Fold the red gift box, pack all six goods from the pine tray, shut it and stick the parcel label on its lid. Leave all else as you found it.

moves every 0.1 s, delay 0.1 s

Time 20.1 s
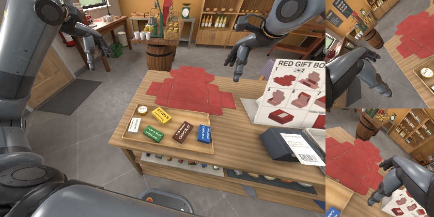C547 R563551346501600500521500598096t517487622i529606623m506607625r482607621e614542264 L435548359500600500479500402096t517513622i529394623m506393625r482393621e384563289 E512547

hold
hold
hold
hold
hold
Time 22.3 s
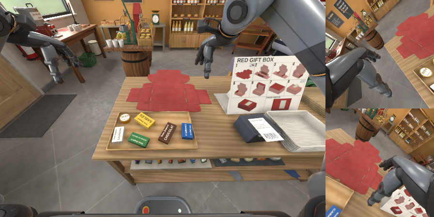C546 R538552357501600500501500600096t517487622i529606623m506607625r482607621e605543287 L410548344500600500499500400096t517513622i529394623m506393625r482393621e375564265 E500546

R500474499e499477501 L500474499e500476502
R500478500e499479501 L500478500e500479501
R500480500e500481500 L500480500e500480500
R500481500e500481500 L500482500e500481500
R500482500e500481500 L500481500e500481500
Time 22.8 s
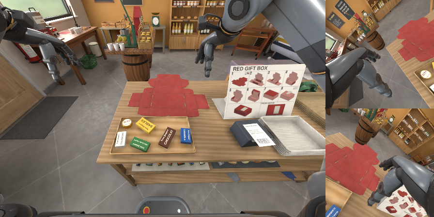C546 R538550357501600500501500600096t517487622i529606623m506607625r482607621e604542288 L410546344500600500499500400096t517513622i529394623m506393625r482393621e375563266 E500546

R500483500e501482500 L500482500e500482499
R500487500e502483499 L500487500e500485497
R500494500
hold
R500500500 L500500500
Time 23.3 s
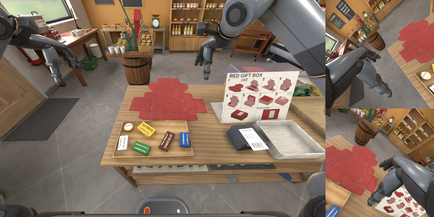C546 R538553357501600500501500600096t517487622i529606623m506607625r482607621e605543287 L410549344500600500499500400096t517513622i529394623m506393625r482393621e375565265 E500546

hold
hold
B501500500
B510500500
B525500500
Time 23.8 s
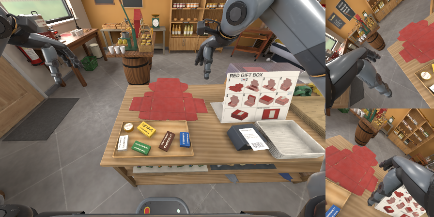C546 R538552357501600500501500600096t517487622i529606623m506607625r482607621e605543287 L410548344500600500499500400096t517513622i529394623m506393625r482393621e375564265 E500546

B537500500
B540500499
B534500499
B520500500
hold
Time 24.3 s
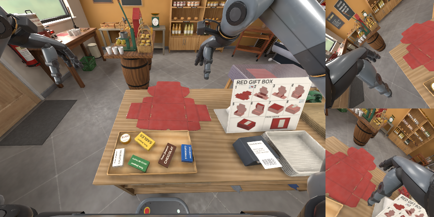C546 R538553356501600499501501600096t517487622i529606623m506607625r482607621e605543284 L410550344500600499499499400096t517513622i529394623m506393625r482393621e375564261 E500546

hold
hold
hold
hold
hold
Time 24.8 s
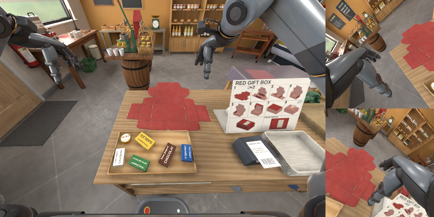C546 R538553357501600500501500600096t517487622i529606623m506607625r482607621e605543287 L410549344500600500499500400096t517513622i529394623m506393625r482393621e375564265 E500546

hold
hold
hold
hold
R499501502
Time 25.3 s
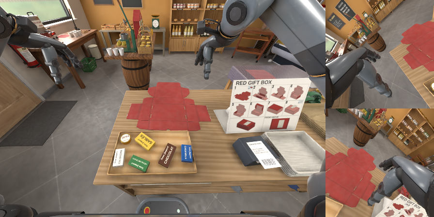C546 R537552357501600500501500600096t517487622i529606623m506607625r482607621e605543288 L410548344500600500499500400096t517513622i529394623m506393625r482393621e375564266 E500546

R497502501500500502500
R492503499500501505500
R487505499500501509500e501503499
R481507500499501513500e502503498
R476508499499502516500e502507499
